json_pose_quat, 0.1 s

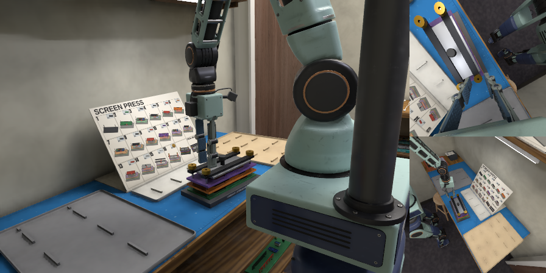R 355 -56 139, 0 0 -100, -94 34 0, 37. Base. Camera -140 562 430, 60 -75 -28, -79 -62 -5
{"arm": {"position": [0.355, -0.056, 0.139], "rotation": [0.000, 0.575, -0.818, 0.001], "gripper": 0.037}, "base": [0.000, 0.000, 0.000]}

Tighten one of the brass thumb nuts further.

{"arm": {"position": [0.355, -0.052, 0.130], "rotation": [-0.002, 0.761, -0.648, -0.002]}}
